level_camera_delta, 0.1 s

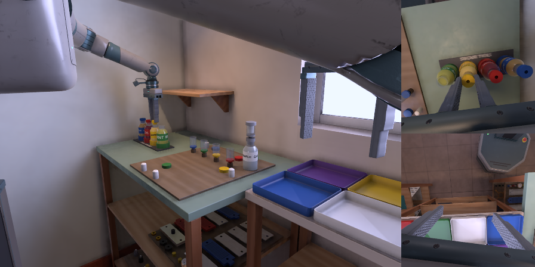R 242 122 441, 0 100 0, -43 0 90, 128. L -251 232 1332, 0 100 0, -61 0 79, 33. Base. Camera 374, -1 23 97, 100 3 0

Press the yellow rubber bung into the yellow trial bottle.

R500500500500500500500 L501511501500500500494 B500500500
